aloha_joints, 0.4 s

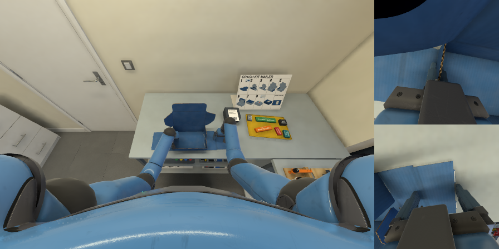R joints 7 18 63 3 -81 -8, 525 -262 15, -1 5 -100, 1 -100 -5, 93. L joints -16 8 74 -7 -61 19, 542 109 19, 38 1 -92, 2 -100 0, 6. Torso joints 845. Base. Head 0 58. Camera 94 -1 907, 53 0 -85, 0 -100 0
[-0.277, 0.138, 1.293, -0.127, -1.063, 0.335, 0.07, 0.125, 0.311, 1.093, 0.048, -1.421, -0.141, 0.99, 0.845, 0.000, 0.000, 0.000, 0.000, 1.013]

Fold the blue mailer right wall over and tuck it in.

[-0.275, 0.153, 1.243, -0.126, -1.036, 0.337, 0.00, 0.113, 0.322, 1.067, 0.064, -1.414, -0.138, 0.98, 0.844, 0.000, 0.000, 0.000, 0.001, 1.013]
